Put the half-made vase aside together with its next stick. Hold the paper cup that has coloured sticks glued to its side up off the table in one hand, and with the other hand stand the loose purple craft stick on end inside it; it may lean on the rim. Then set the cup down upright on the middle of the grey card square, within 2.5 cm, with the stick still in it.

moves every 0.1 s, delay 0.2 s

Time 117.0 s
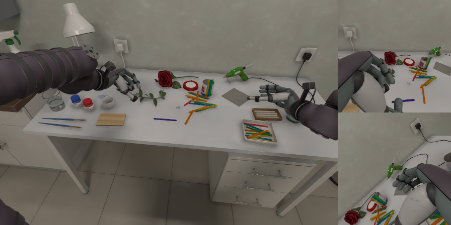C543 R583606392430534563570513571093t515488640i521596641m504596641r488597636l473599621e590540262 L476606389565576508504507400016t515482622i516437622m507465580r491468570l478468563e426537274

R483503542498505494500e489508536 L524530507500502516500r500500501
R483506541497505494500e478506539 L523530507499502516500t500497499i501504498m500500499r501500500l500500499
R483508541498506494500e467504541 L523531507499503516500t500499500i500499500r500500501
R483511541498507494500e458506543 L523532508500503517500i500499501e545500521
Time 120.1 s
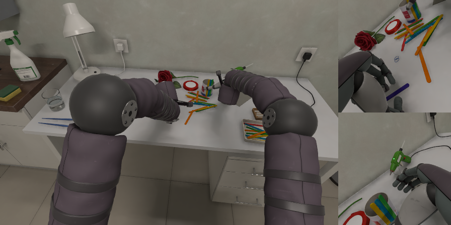C542 R558642456457555572586500551093t515488640i521596641m504596641r488597636l473599621e565570320 L504653406500600500489500401014t515480622i516437623m507465580r491468570l478468562e476546305

R490512516 L502511505
R493508511 L501507502
R494504507
R497502504 L500501500
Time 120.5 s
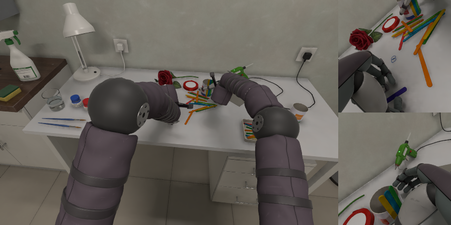C542 R554648463457555572586500551093t515488640i521596641m504596641r488597636l473599621e564581326 L505659410500600500489500401014t515480622i516437623m507465580r491468570l478468562e480551309

hold
hold
hold
hold
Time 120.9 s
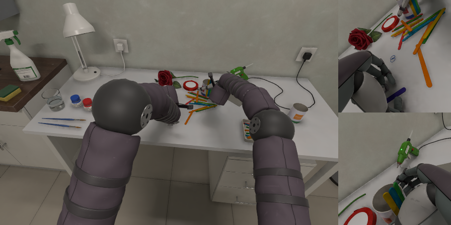C542 R553649465457555572586500551093t515488640i521596641m504596641r488597636l473599621e564585328 L505660410500600500489500401014t515480622i516437623m507465580r491468570l478468562e481551309

hold
hold
R499498498
hold
hold
R499499499
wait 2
Rt500504500i500497500m500495500r500495500l500496500 L500501498t500499500i500502499m500500499
L500502498t500496499i500504498m500500497r500500498l500500499
Ri500497500m500495500r500495500l500496500 L500503498t500499500i500501500m500499500r500500501l500500501
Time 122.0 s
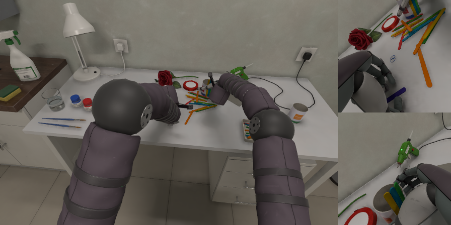C542 R553649465457555572586500551093t515488640i521596641m504596641r488597636l473599621e564585328 L505660410500600500489500401014t515480622i516437623m507465580r491468570l478468562e481551309

R501499498t499503500i500496500m500495500r500495500l500496500 L499503499t500497499i500502499m500500499r500500499l500500499
Rm500495500r500495500l500496500 Lt500501500i500500501m500500501r500500501l500500501
Rt500503500i500496500m500495500r500495500l500496500 L499501499t500498500i500503499m500500499r500500499l500500499
Rt500503500i500496500m500495500r500495500l500496500 Lt500500501i500500501m500500501r500500501l500500501
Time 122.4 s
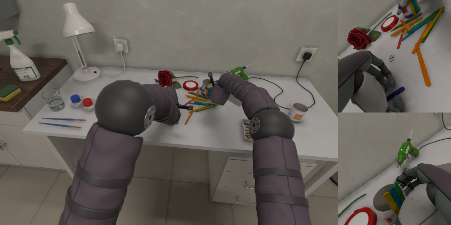C542 R553649465457555572586500551085t515492640i521593641m504591641r488591636l473594621e564585328 L505660410500600500489500401011t515478621i516439622m507465579r491468570l478468562e483552309

Ri500496500m500495500r500495500l500496500 Lt501497500i501503499m500500499r500500499l500500499
R499499499t500503500i500496500m500495500r500495500l500496500 Lt501500500i500501500m500500501r500500501l500500501
Rt500503500i500495500m500495500r500495500l500496500 Li500500501
Rt500503500i500495500m500495500r500495500l500496500 Lm500500502
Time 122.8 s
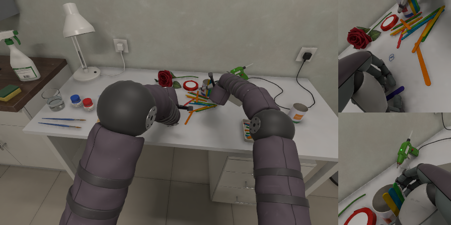C542 R553649465457555572586500551074t515496640i521587641m504583641r488583636l473588621e564585328 L505661410500600500489500401008t516476622i516440622m507465578r491468569l478468562e483552309

Rt500504500i500495500m500495500r500495500l500496500 Li500499500
Rt500504500i500495500m500495500r500495500l500496500
Rt500502500i500494500m500499500r500495500l500496500 L500500499
Rt500499500i500494500r500495500l500496500
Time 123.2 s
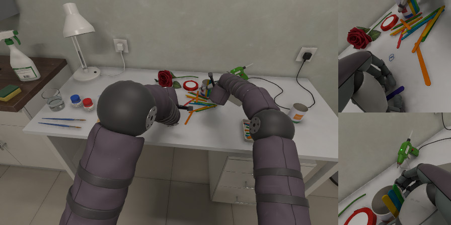C542 R553649465457555572586500551063t515500640i521581641m504577641r488577636l473582621e564585328 L505661410500600500489500401009t516476621i516440623m507465580r491468570l478468563e483552309

Ri500494499r500500499l500496500 Lt500497500i500503500
Ri500494500r500501500l500496500 L499500499t500495500i500505500
Rt500505500i500499500m500499500r500499500l500494500 Li500505500
Rt500510499i500498499m500498499r500499500 Li500505500
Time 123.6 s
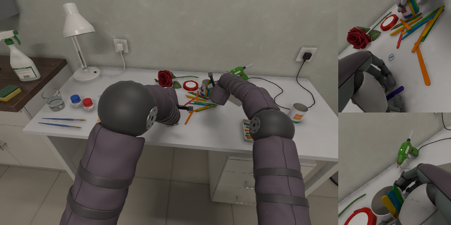C542 R553649465457555572586500551060t515499640i521573641m504576641r488573636l473577621e564585328 L505661410500600500489500401008t516476621i516441623m507465580r491468570l478468563e483552309

Rt500512499i500496498m500497499 Lt500499500i500505500
Rt499509499i500493498r500498500 Lt500498500i500505500
L500499499t501497500i501505500
Lt501497500i501506500
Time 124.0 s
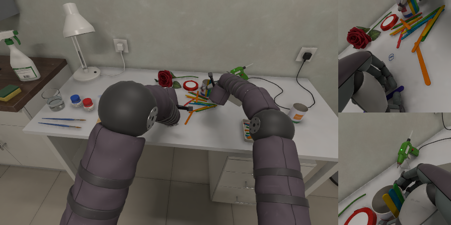C542 R553649465457555572586500551057t516504640i521575641m504576641r487574636l473571621e564585328 L505662410500600500489500401000t516471621i517447623m507465580r491468570l478468563e483552309

Lt500501500i500501499
Lt500498498i501503497m500500499r500500499l500500499
Lt500495497i501505496m500500496r500500496l500500497
L499500499t500494498
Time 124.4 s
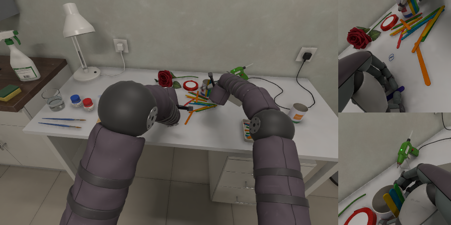C542 R553649465457555572586500551056t516504640i521575641m504576641r487574636l473571621e564585328 L505661410500600500489500401000t517470622i517450624m507465580r491468570l478468563e483552309

Li501506497m500500496r500500496l500500497
L500501499m500500496r500499496l500499497
Lm500500496l500499497
L500500499m500500496r500499497l500499497
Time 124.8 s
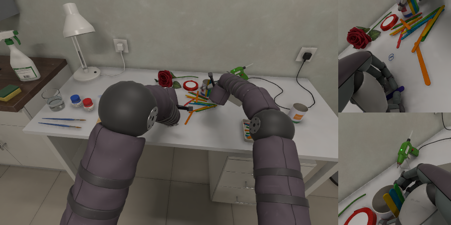C542 R553649465457555572586500551056t516504640i521575641m504576641r487574636l473571621e564585328 L505661410500600500489500401000t517470622i517450623m507465576r491468566l478468560e483552309

Rt497506499r501497499 Lm500500496r500499497l500499497
hold
Lm500499497r500499497l500499497
hold
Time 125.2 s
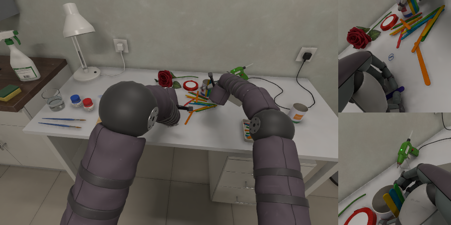C542 R553649465457555572586500551056t516504640i521574641m504576641r488574636l473571621e564585328 L505662410500600500489500401000t516470622i518450623m507465570r491466561l478467555e484553309

hold
R500496499 L499499499m500498498r500498499l499498499
R500493499 L499497499
R500489499 L500492499
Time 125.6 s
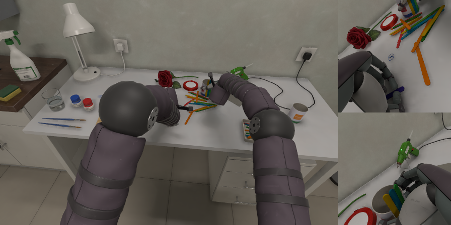C542 R553649465457555572586500551056t516504640i521574641m504576641r488574636l473571621e564585328 L505662410500600500489500401000t516470622i518450623m507464567r491465558l478466552e484553309

R500485498 L500487499500500499500
R500482496501499500500 L501478500501499498500
R500479493501497500500 L503471501501498495500
R502477489500494500500 L509460502501497490500
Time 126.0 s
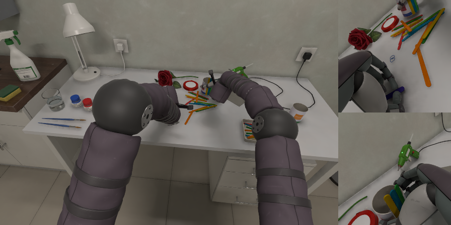C542 R553645465458555572586500551056t515504640i521574641m504576641r488574636l473571621e565584327 L505659410500600500489500401000t516470622i518450623m507462565r491463558l477464552e481551309

R504478485500492500500 L512453503501496485500
R506481480500489500500 L517445505502494479500
R506484475500486500500 L521442506503493475500
R508487472500483500500 L523443506503492473500
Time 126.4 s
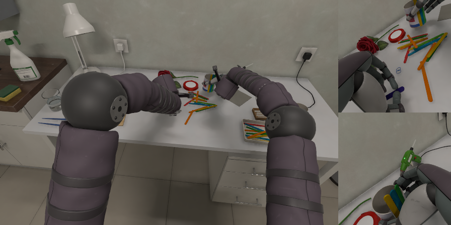C542 R554638462454555570583500555056t515504640i521574641m504576641r488574636l473571621e570578324 L508647411511599501493502400000t516470622i518450623m507462565r491463558l477464552e471547307

R508490471500482500500 L523446506502492474500
R508491471500482500500 L523451506502493474500
R507490470501482501500 L523454506503493474500
R508489469501481501500 L524457506503492474500t501494497
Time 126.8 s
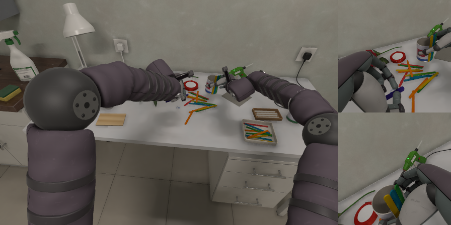C542 R556634451440555558570500572056t515504640i521574641m504576641r488574636l473571621e589577316 L519624414544589508505507400000t516470622i518450623m507462565r491463558l477464552e462543303

R510488467501480501500 L526460506503492472500
R511488467501479501500 L527464506503491471500
R510490469501480501500 L528468507503491470500
R509492473501483501500 L529470507503491469500
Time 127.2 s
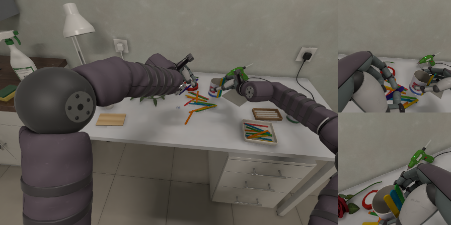C542 R558631439429555543552500586056t515504640i521574641m504576641r488574636l473571621e611592308 L529608417570569517517507402000t517470622i518450623m507462565r491463558l477464552e461541301

R507493477501486501500 L528472507503491469500e533505499
R504495482500489500500 L529474507504491470500e536508500
R502496487500492500500 L532477507504491470500e539512502
R501497492500494500500 L533482508503491471500
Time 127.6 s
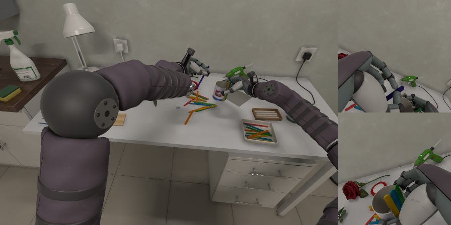C542 R561628430422555530535499594056t515504640i521574641m504576641r488574636l473571621e621607302 L539597421587542527528502404000t517470622i518450623m507462565r491463558l477464552e470542300

L532489509502492474500
R499499498 L529494508502493478500
L523500507502495484500
L515502505501497490500
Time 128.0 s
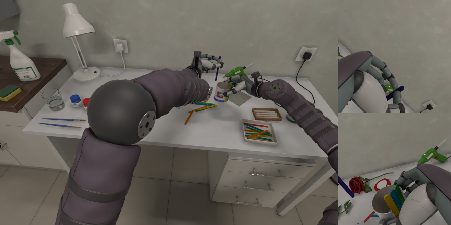C542 R561628427419555523527499596056t515504640i521574641m504576641r488574636l473571621e622611301 L553588425592505538539493408000t517470622i518450623m507462565r491463558l477464552e483546301

L507502502
hold
L499499499
hold
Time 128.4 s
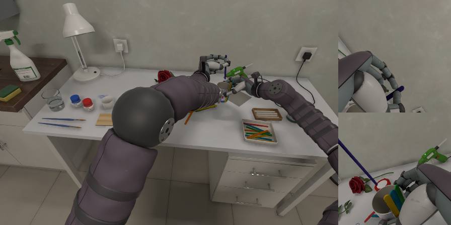C542 R561628427419555523527499596056t515504640i521574641m504576641r488574636l473571621e622611301 L558588427591494542541490409000t517470622i518450623m507462565r491463558l477464552e490551303

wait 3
Rt499507499i499494499r500498499 L498499499
hold
hold
L498498499
hold
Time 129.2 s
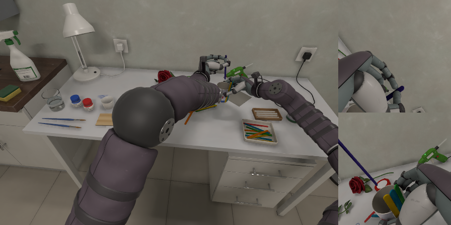C542 R561628427419555523527499596056t515504640i521574641m504576641r488575636l473571621e622611301 L558588427591494542541490409000t517470622i518450623m507462565r491463558l477464552e490551303

hold
L499505498
L500513497
L500525496e510510506
